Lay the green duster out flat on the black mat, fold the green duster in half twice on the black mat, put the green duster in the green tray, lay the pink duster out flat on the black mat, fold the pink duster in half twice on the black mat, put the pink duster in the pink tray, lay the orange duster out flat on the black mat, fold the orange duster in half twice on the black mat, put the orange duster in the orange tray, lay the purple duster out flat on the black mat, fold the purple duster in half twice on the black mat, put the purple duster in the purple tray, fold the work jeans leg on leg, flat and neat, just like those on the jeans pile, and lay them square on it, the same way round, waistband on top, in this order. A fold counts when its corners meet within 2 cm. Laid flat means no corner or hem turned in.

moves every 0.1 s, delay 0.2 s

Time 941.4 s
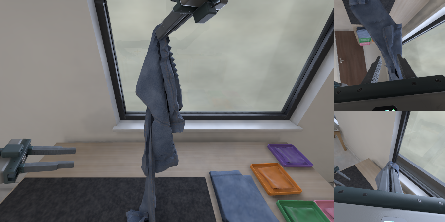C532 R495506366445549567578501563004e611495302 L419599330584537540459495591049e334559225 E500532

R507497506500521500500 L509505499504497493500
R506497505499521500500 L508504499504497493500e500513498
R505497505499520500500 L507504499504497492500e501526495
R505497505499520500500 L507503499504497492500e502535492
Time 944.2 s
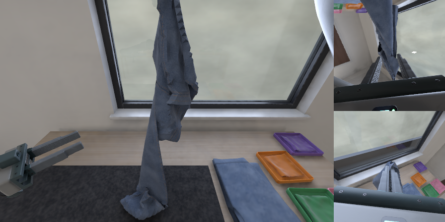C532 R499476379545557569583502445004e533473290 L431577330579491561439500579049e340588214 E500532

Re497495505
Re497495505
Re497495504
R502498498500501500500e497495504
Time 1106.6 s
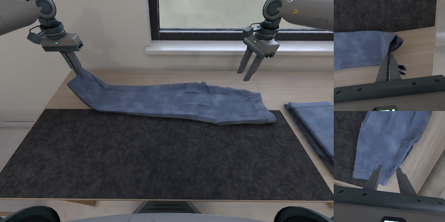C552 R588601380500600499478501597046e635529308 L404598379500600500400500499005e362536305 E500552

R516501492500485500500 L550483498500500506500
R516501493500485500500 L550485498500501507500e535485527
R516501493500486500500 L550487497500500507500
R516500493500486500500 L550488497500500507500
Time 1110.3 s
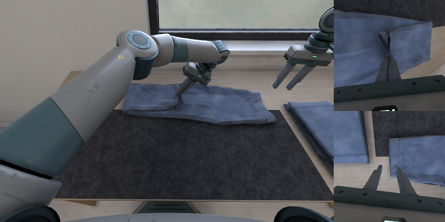C552 R624605365500600499402500517046e653537284 L513628377447585500415447500005e478549334 E500552

R497498499 L498499498
hold
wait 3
L503500497
L508502494
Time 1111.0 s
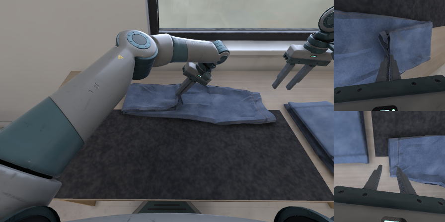C552 R624605365500600499402500517046e653537285 L513628377447585500415447500005e478549334 E500552

L513508491
L516513490
L513515491
L508513494
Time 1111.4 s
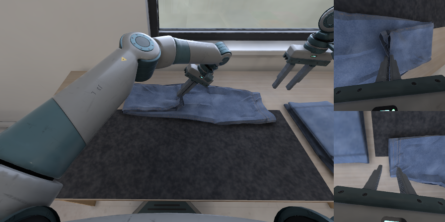C552 R624605365500600499402500517046e653537285 L516630375447585500415447500005e481551332 E500552

L503509496
L500505498500500500500
hold
hold
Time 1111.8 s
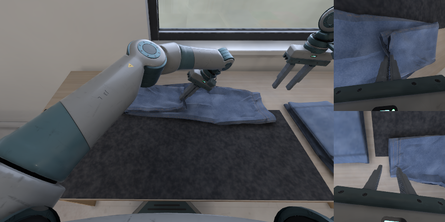C552 R624605365500600499402500517046e653537285 L518634374447585500415447500005e484554331 E500552

hold
hold
L501498498500500500514
L503497498500500500511
L504497498
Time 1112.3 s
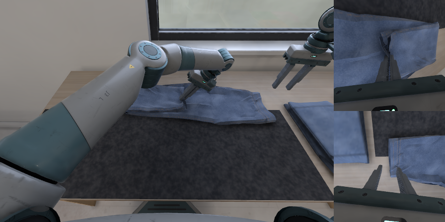C552 R624605365500600499402500517046e653537285 L518634375446584500416446500005e484555331 E500552

hold
hold
hold
hold
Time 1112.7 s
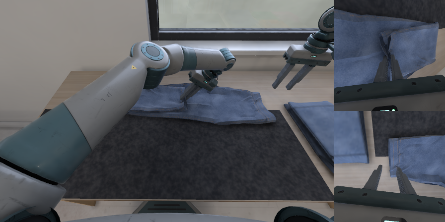C552 R624605365500600499402500517046e653537285 L520634374446584500416446500016e486555330 E500552

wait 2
L503499499500500495500e497495501
L509498498500500490500
L519493499500500485500
L526486498500500481500
L521474498500500480500
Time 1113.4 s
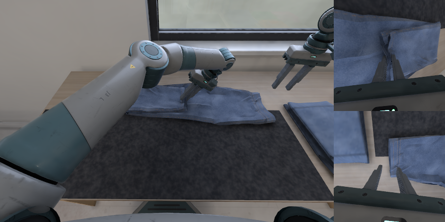C552 R624606365500600499402500517046e653537285 L521635374451587500413451500016e483553332 E500552

L509463497500500481500
L494455495500501483500e448465515
L483453492499501485500
L473457491499503487500
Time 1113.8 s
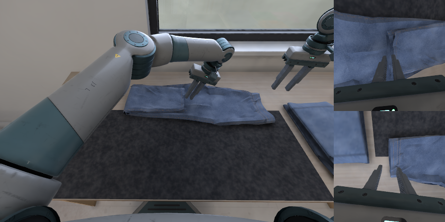C552 R624606365500600499402500517046e653537285 L527627374470595500405470500016e470545336 E500552

L465462490499504490500
L460469490499505492500
L457474489498505493500
L456478488498505494500
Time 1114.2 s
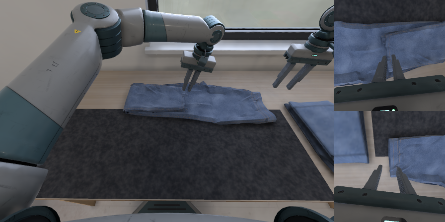C552 R624604365500600499402500517046e653537285 L519612372483599501402483503016e450533339 E500552

L455481487498505494500
L452483487499505495500e441491495
L449484487499505495500
L447485487499504495500
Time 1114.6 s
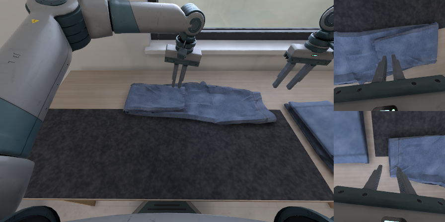C552 R624604365500600499402500517046e654537285 L506606368490600501401490509016e430530338 E500552

L448487486499504494500
L447489486499504495500
L447491486499505496500e443500482
L447493486499505497500
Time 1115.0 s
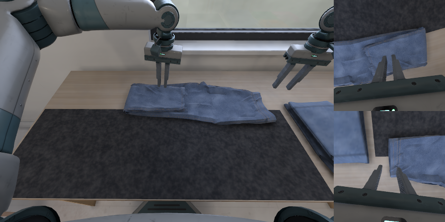C552 R624604365500600499402500517046e654537285 L490602365496600501401496514016e410529334 E500552

L448495486499505498500
R499498499 L449497486499504499500
L450498486499504500500
L450498485499504501500e459501478
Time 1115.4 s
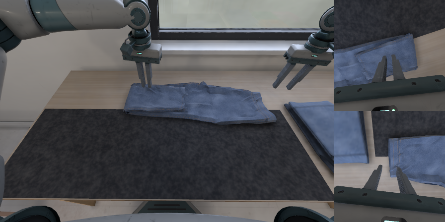C552 R624604365500600499402500517046e654537285 L474600360500600501402500519016e393529327 E500552

L450497485500504501500
L450497485500504501500
L449497486500504500500
L448496487500504500500
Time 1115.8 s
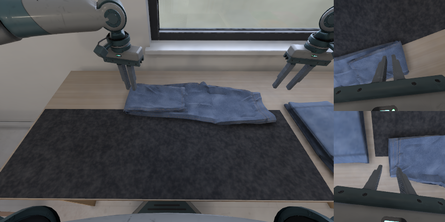C552 R624605365500600499402500517046e654537285 L458600356500600501403500524016e380530320 E500552

L447496489500504500500
L447497489500504500500
L448498489499504500500e467505468
L448499489499504501500
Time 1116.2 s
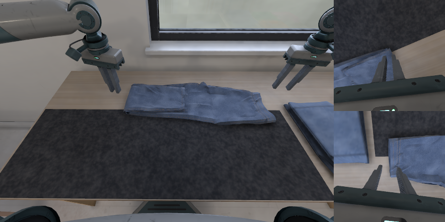C552 R624605365500600499402500517046e654537285 L442599352500600501404500528016e367532309 E500552

L449498489500504501500
L457499489
L467499490500503500500
L480499493
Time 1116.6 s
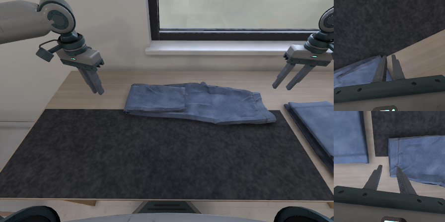C552 R624604365500600499402500517046e654537285 L426598349500600501405500532016e357534298 E500552

hold
hold
hold
hold
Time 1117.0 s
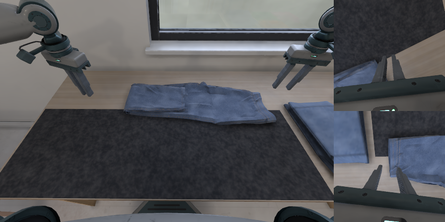C552 R624604365500600499402501517046e654537285 L420598347500600500406500534016e354535295 E500552

hold
R498509499500498502500
R496520499501496503500
R494534498501493505500
R493543498501492507500
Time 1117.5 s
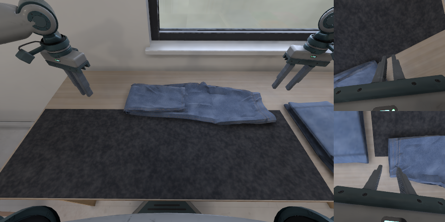C552 R624607365499600499401499516046e654538285 L420598347500600500406500534016e354535295 E500552

R493548498501490508500
R493548499501490508500
R495541499501491507500
R496531499501494505500e499510503 L499500499
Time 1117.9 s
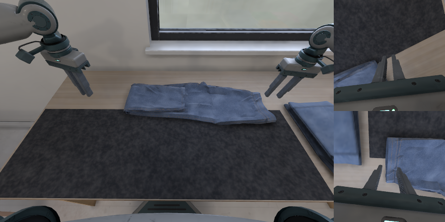C552 R622621365491600499401491506046e655544284 L420598347500600500406500534016e354535295 E500552

R497518499501496503500
R499509499
R499503499
hold
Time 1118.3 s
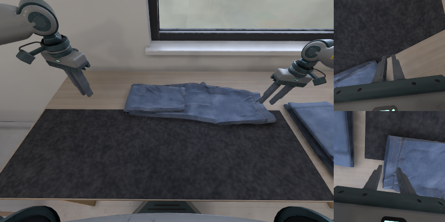C552 R621630365487599499401487500046e655547285 L420599347500600500406500534016e354535294 E500552

hold
R498503500500500499508
R497509500
R496516500500500498500
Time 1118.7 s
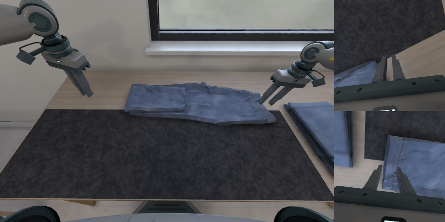C552 R621630365487599499401487500054e655547285 L420599347500600500406500534016e354535295 E500552

R497520500500500497500
R498518500
R498514500
R499508500
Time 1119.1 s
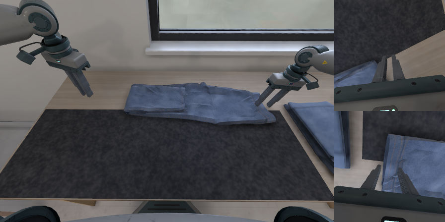C552 R620636365489599499401489500054e654549287 L420599347500600500406500534016e354535294 E500552

hold
hold
hold
R496502499500500501486
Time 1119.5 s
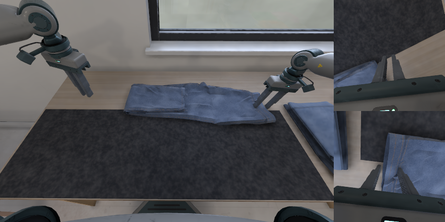C552 R620638366490599499401490500054e654550287 L420599348500600500406500534016e354535295 E500552

R493502499
R493501498500500501500
R496502498
hold
hold
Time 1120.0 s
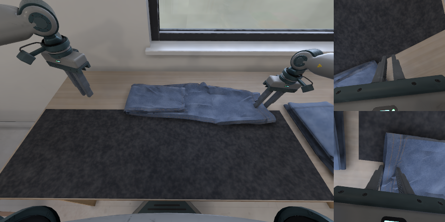C552 R618638366489599499401489500040e654550287 L420599348500600500406500534016e354535295 E500552

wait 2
R496501498500500502490
R493501498500500504490
R493501498500500504490
R495502498500500502496
hold
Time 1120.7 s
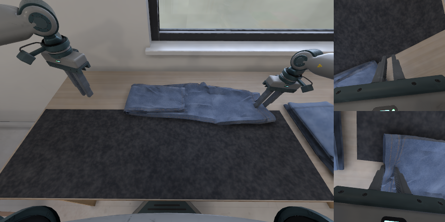C552 R617638366486599499401486500030e654550287 L420599348500600500406500534016e354535295 E500552

hold
hold
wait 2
R496502499500500503490
R494502499500500505490
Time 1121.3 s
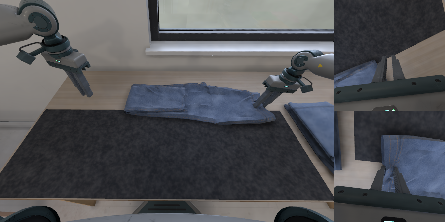C552 R616638366485599500401485500026e654550287 L420599348500600500406500534016e354535295 E500552

R495503498500500505495
hold
hold
hold
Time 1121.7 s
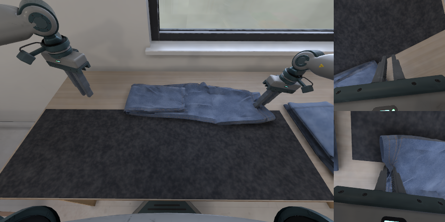C552 R615637366480598500402480500014e654551287 L420599348500600500406500534016e354535295 E500552

hold
hold
R499503498
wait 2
R498503498500500501493
R497503498500500502493
R497503497500500502494
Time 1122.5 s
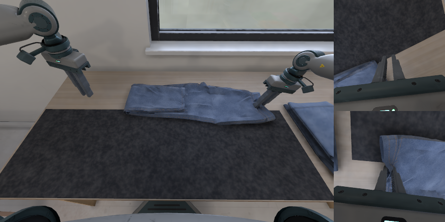C552 R615637366480598500402480500012e655551286 L420599348500600500406500534016e354535295 E500552

hold
hold
R498503498499500500500
hold
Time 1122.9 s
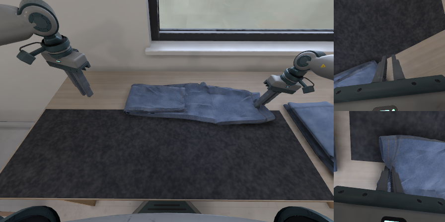C552 R615637366478598500402478500008e655551286 L420599348500600500406500534016e354535295 E500552

hold
hold
R498497498500500499500
R496490497500500498500
R494481498500500497500
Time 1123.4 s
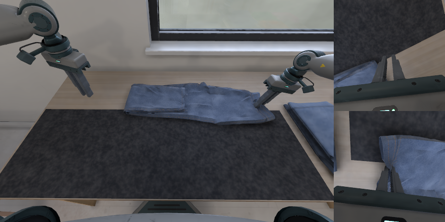C552 R615637366478598500402478500007e655551286 L420599348500600500406500534016e354535295 E500552

R492473499500500496500
R491468500500500496500e496485506
R490466499500500495500 Le502499502
R489466500500500495500
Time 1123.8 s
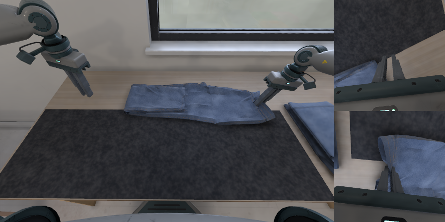C552 R612630365482598500402482500007e654548286 L420598347500600500406500534016e353535294 E500552

R487465500500500494500
R486467500499500494500
R485468500499500494500
R487473499499500494500
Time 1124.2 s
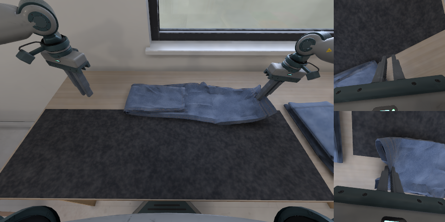C552 R609620366488599500401488500007e653542288 L420598347500600500406500534016e354535294 E500552

R489479498
R493487498
hold
hold
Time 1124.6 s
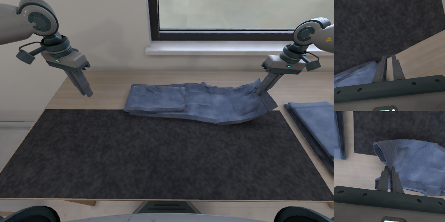C552 R605613365493600499400493500007e651539290 L420599347500600500406500534016e354535294 E500552

hold
hold
hold
R494491499500500499500
R487483499500500498500
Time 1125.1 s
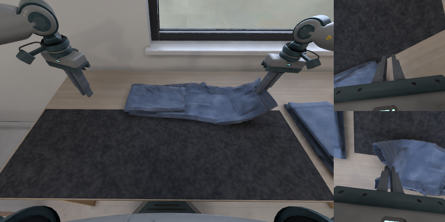C552 R605613365493600499400493500007e651539291 L420599347500600500406500534016e354535294 E500552

R478473499501500497500
R471467499500500497500
R467463499500500496500
R465463498500500496500
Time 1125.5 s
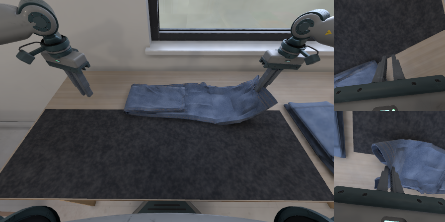C552 R600606365495600500400495500007e649536293 L420599347500600500406500534016e354535294 E500552

R463464498500500496500
R461466499500500496500
R458468499500500496500e474477524
R457469499500499496500
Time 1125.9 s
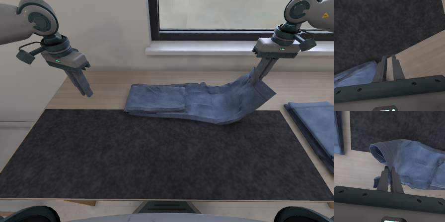C552 R588595365500600500400500500007e644530299 L420599347500600500406500534016e354535294 E500552

R456471498499500496500 L500499499
R455472498499500496500
R454474499500500496500e465477526
R453476499500500496500
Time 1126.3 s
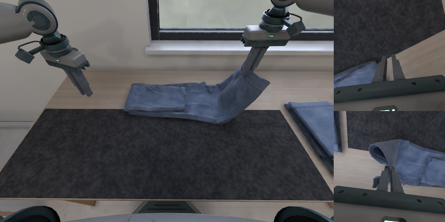C552 R575586365504600499400504500007e635522306 L420598347500600500406500534016e354534294 E500552

R453479499500500496500
R454482499500500496500
R460485500
R469489500500500498500
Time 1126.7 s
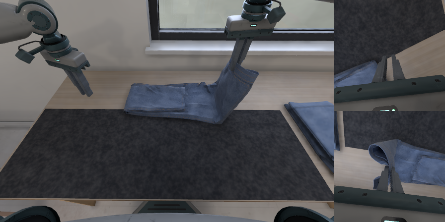C552 R560579365509600499400509500007e623515314 L420598347500600500406500534016e354534294 E500552

R481492500
hold
hold
hold
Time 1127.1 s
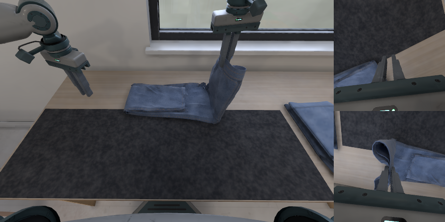C552 R552577365511599499401511500007e617513318 L420598347500600500406500534016e354534294 E500552

hold
hold
hold
R501500499
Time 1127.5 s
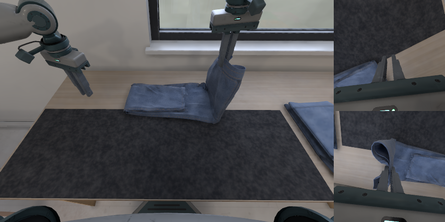C552 R552577365510599499401510500007e617513318 L420598347500600500406500534016e354534294 E500552

R502500499500500499500
hold
hold
hold
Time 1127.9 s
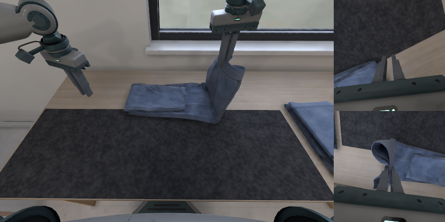C552 R552577365511599499401511500007e617513318 L420598347500600500406500534016e354534294 E500552

hold
B500502500
B500511500
B500526499
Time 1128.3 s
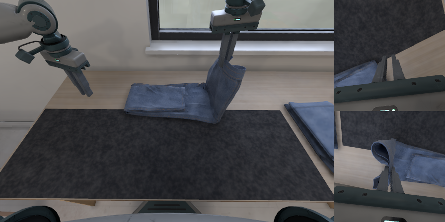C552 R552577366511599499401511500007e616513318 L420598347500600500406500534016e354534294 E500552

B500540499
B500550499
B500555500
B500553499
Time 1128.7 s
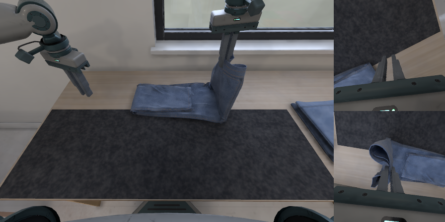C552 R551577366511599499401511500007e615513318 L419598347500600500406500534016e353535294 E500552

B500545499
B500533500
B500518500
hold
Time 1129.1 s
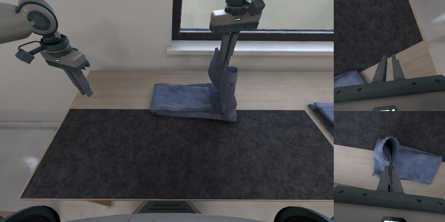C552 R553577365512599499401512500007e618513318 L421598347501600500406500534016e356534294 E500552

hold
hold
hold
hold
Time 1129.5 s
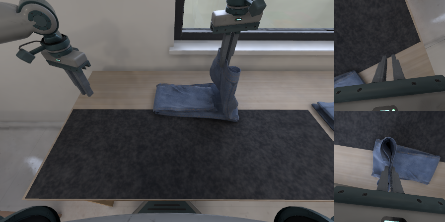C552 R552577366511599499401511500007e616513318 L420598347500600500406500534016e353534294 E500552

hold
hold
hold
hold
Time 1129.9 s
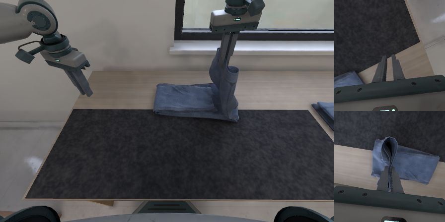C552 R552577366511599499401511500007e617513318 L420598347500600500406500534016e354534294 E500552

hold
hold
hold
hold
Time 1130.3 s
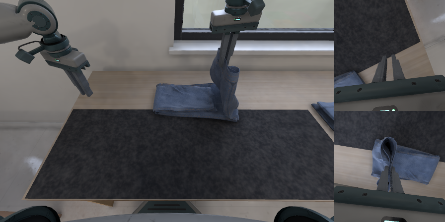C552 R552577366511599499401511500007e616513318 L420598347500600500406500534016e354534294 E500552

hold
hold
hold
hold
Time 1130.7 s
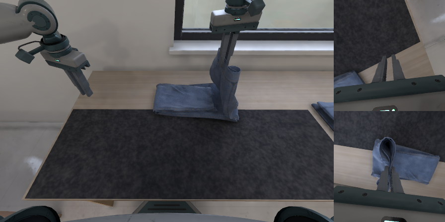C552 R552577366511599499401511500007e616513318 L420598347500600500406500534016e354534294 E500552

hold
hold
hold
hold
hold
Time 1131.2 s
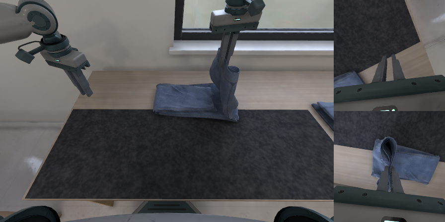C552 R552577366511599499401511500007e616513318 L420598347500600500406500534016e354534294 E500552

hold
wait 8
R493501499500500499500
R485503499500500498500
R473507500500500496500
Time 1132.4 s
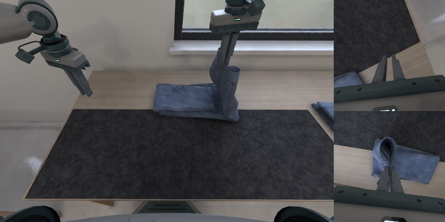C552 R552577366511599499401511500007e616513318 L420598347500600500406500534016e354534294 E500552

R465510500500500495500
R460512499500500494500
R459513499501500494500
R460514499501500495500e455500520
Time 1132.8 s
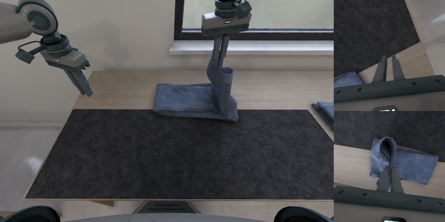C552 R544580366515599499401515500007e606513324 L420598347500600500406500534016e354534294 E500552

R461516498501500495500
R462517498500500495500
R463517497500499494500
R464517498500499494500
